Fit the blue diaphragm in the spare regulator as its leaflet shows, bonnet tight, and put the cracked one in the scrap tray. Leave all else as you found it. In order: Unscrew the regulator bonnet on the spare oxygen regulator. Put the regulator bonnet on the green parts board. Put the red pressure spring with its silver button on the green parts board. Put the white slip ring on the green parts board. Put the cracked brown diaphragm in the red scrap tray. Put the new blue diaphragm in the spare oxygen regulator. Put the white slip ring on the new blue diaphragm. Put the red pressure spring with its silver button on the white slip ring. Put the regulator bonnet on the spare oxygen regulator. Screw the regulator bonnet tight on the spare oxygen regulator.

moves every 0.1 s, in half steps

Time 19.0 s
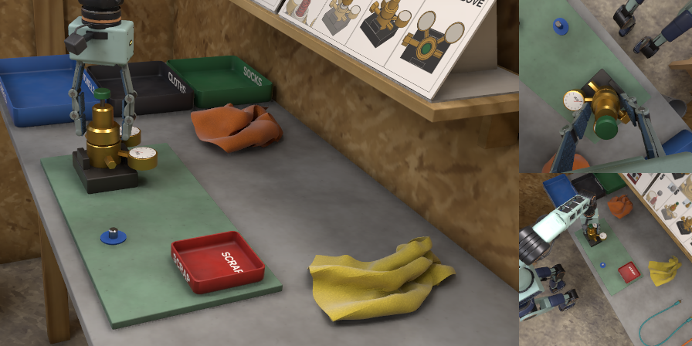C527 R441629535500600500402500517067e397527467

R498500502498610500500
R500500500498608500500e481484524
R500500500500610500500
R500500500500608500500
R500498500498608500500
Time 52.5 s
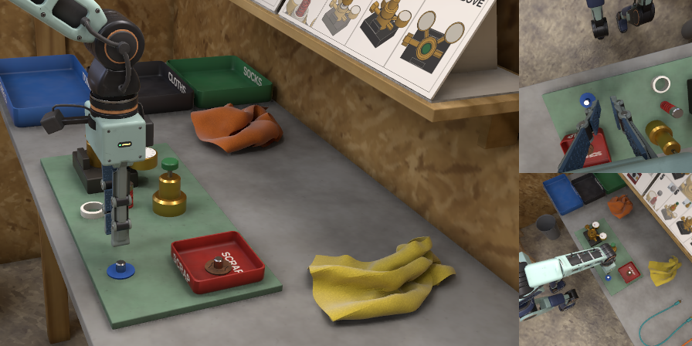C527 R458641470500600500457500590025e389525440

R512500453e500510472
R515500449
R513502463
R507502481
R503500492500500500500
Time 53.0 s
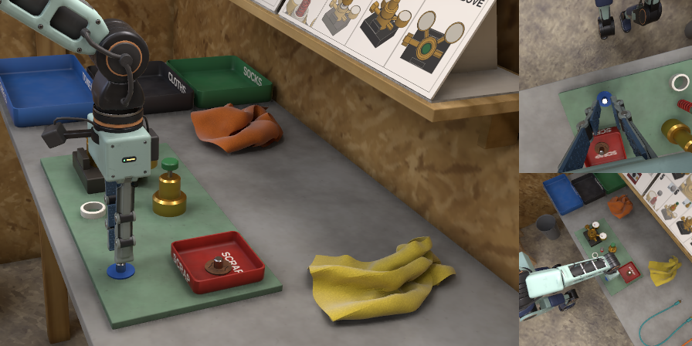C527 R460641461500600500457500591025e389527435

hold
hold
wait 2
R500512500
R500524500
R500526500
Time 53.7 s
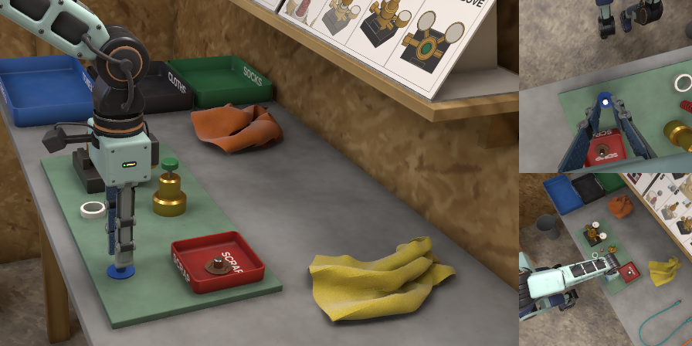C527 R460643461500600500457500591025e390528434

R500520500
R500512500
R500504500
hold
R500498500500500500484
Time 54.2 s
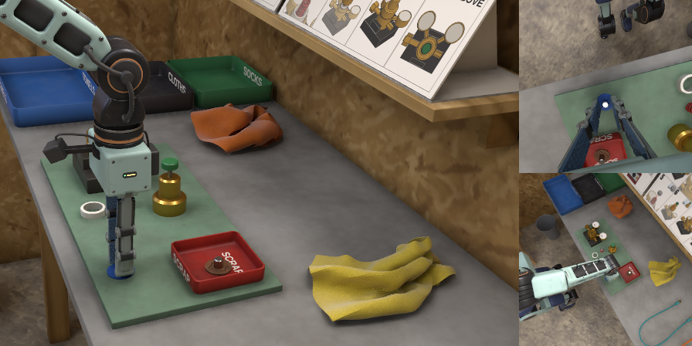C527 R460647461500600500458500591025e391529434

R500500500
hold
hold
hold
hold
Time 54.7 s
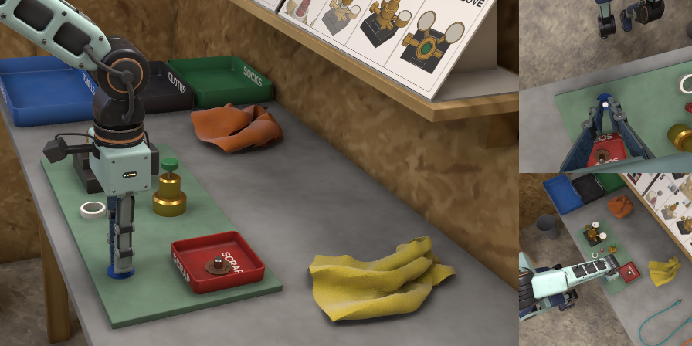C527 R460647461500600500457500591012e391529434

R500500500500500500495
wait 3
R500500500500500500504
hold
hold
R500484500
R500464500
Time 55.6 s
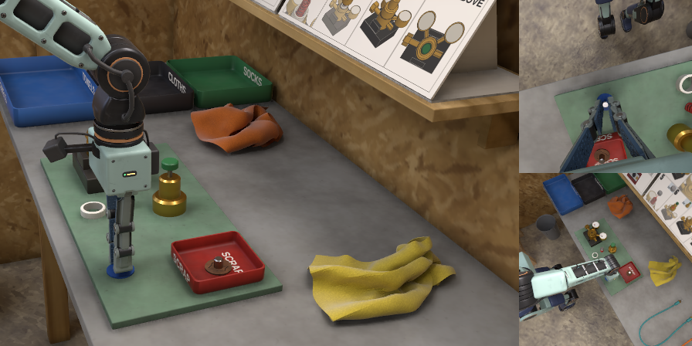C527 R460645461500600500457500591012e391529434

R499434504
R496414512
R489416539e471470520
R483432568e478474529
R478456588e489480539
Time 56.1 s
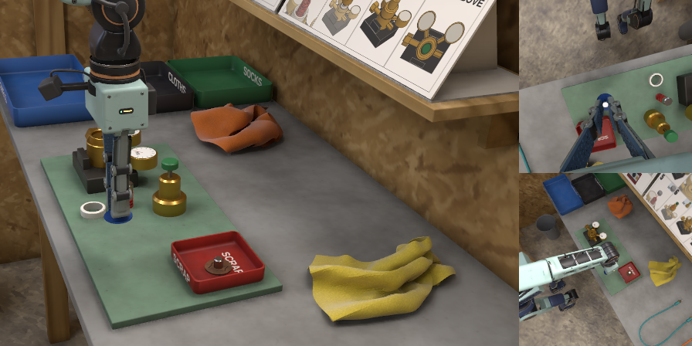C527 R459627466501600500458500591012e383521439

R475474600e497484540
R473486601e505490541
R473494601e509494539
R475498602e511500540
R474500604e515502540
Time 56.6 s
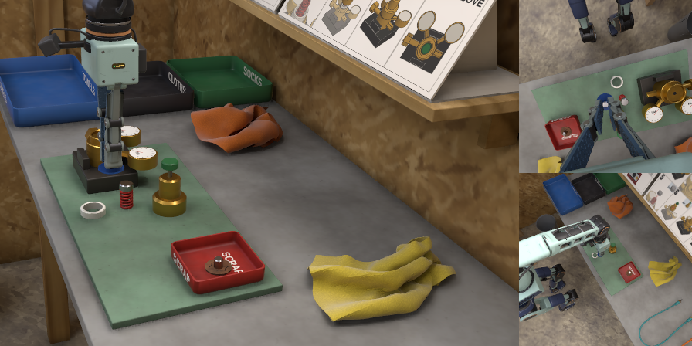C527 R451622496500600500458500591012e384518451

R475500602e517504543
R473500601e518506545
R473502601e518510545
R473502599e520512547
R478504588e518514545
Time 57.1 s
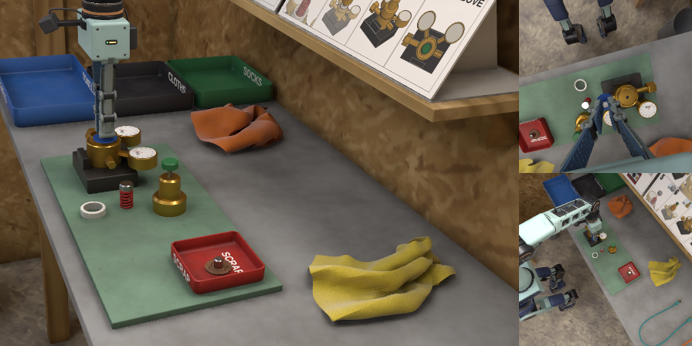C527 R444622524500600500458500591012e389520464

R482506572500500500500e517514539
R488508545
R493510519
hold
hold
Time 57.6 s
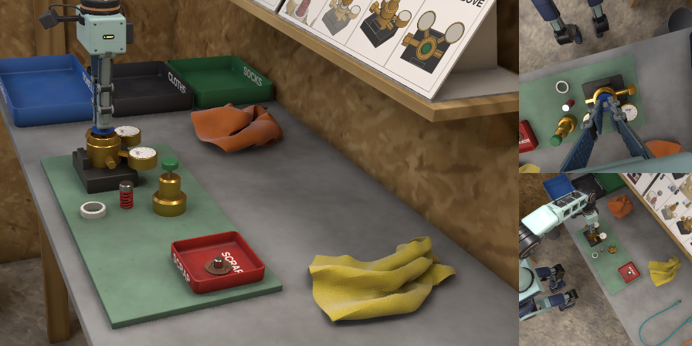C527 R441624535500600500458500591012e392523470

hold
R500500500
hold
hold
R500506500
R500514498
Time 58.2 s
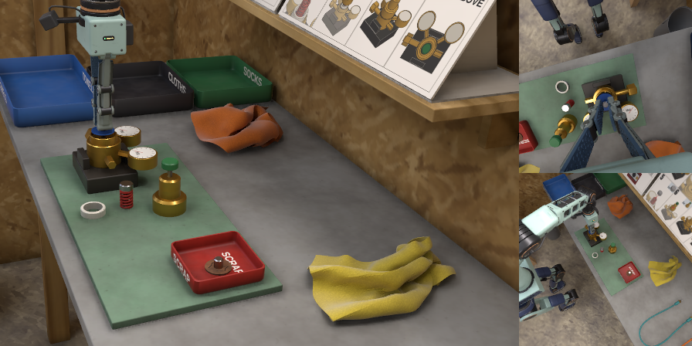C527 R441625535500600500458500591012e392523470

R500516498
R500512500
R500508500
hold
R500502500
hold
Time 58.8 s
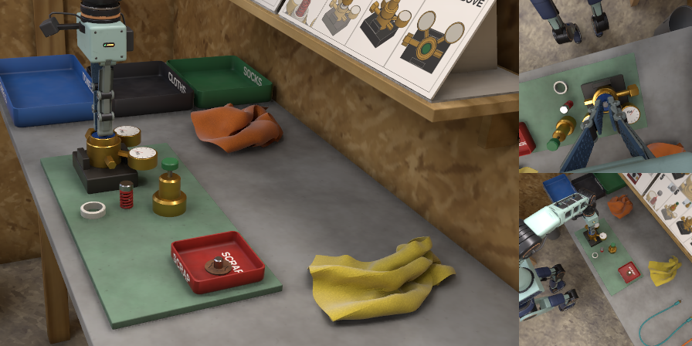C527 R441627535500600500458500591012e393523470

R500502500500500500514
R500502500500500500512
hold
hold
hold
hold
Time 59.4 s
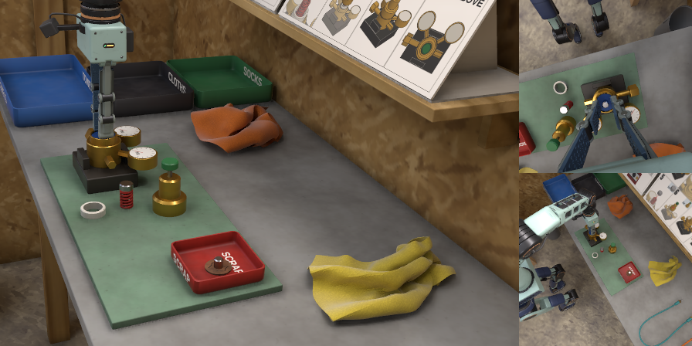C527 R441627535500600500458500591025e393523470

R500482500
R501466494
R502456466
R502460436500500500527
R504474410e462472449
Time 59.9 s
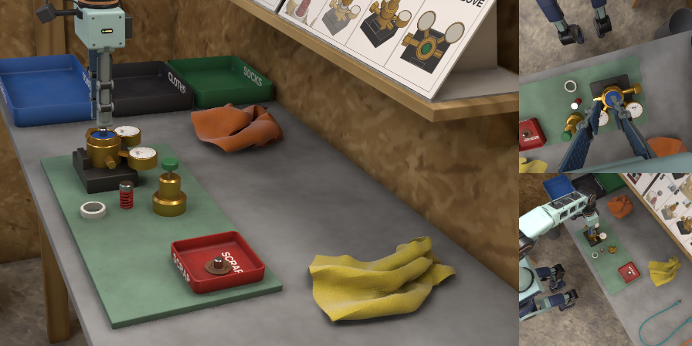C527 R442620530500600500458500591025e387519466

R505492400e465478447
R506514396e470484452
R505532404
R503558434
R500580466
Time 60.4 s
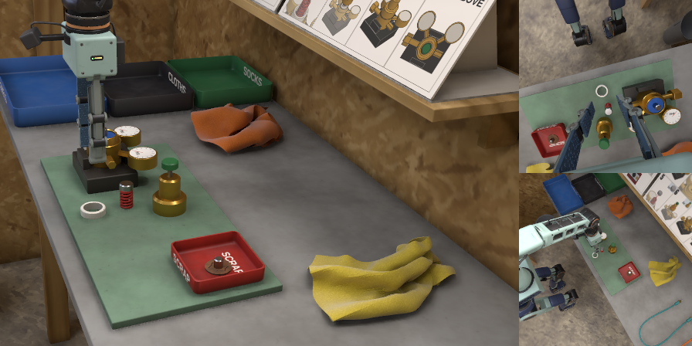C527 R443625503500600500458500591052e381516454

R500588486
R500578498
R500554500
R500526500
R498508500
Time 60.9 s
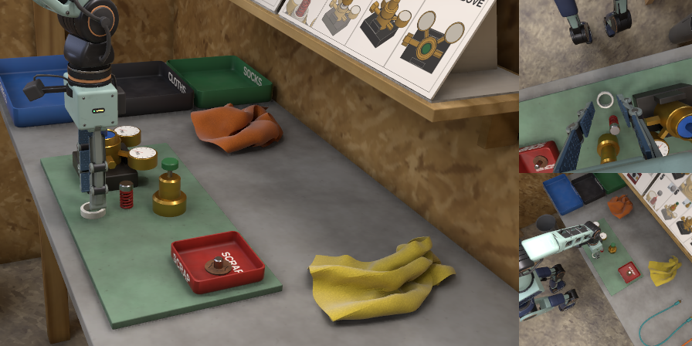C527 R443642501500600500457500590052e389521454

hold
hold
hold
hold
R502510500
R502522500e513512494
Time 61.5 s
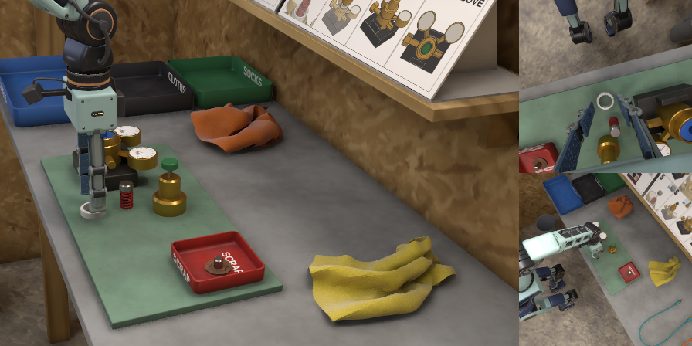C527 R443644501500600500458500591052e390521454

R500524500
R500516500
R500508500
hold
hold
R500500500500500500481
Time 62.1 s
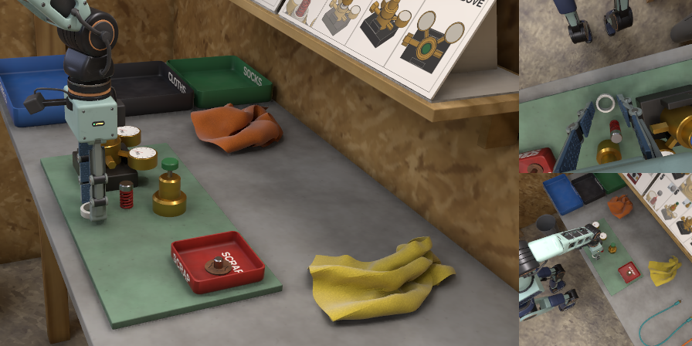C527 R443647501500600500458500591052e392524454

hold
hold
hold
hold
hold
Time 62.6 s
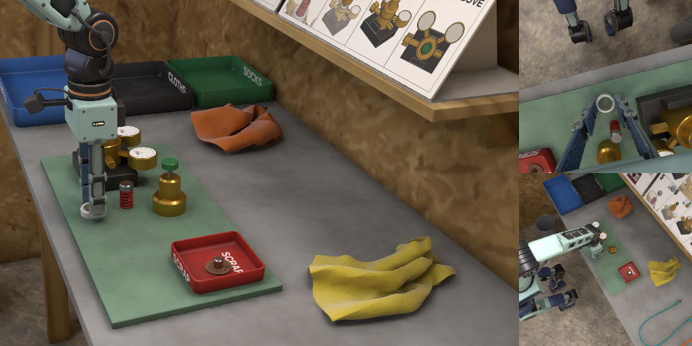C527 R443647501500600500458500591038e392524454

R500500500500500500492
hold
hold
hold
hold
R500486500
